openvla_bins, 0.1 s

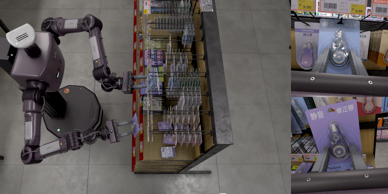R -70 153 1308, 94 -19 28, 26 94 -24, 40. L 1 -80 1335, 96 -5 -29, -5 94 -33, 40. Base. Camera 2490, 2 -37 -93

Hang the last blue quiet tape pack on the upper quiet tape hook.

128 128 128 128 128 128 77 130 128 129 128 131 125 78 128 128 128
